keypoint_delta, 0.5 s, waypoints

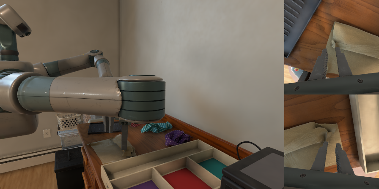R -73 360 680, -3 100 -2, 8 -2 -100, 22. L -177 360 852, 0 100 0, 84 0 -54, 22. Base. Camera 423, 0 18 98, 100 -2 0

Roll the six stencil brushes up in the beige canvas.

R443510464462497482497498492 L434509450483500486512499514
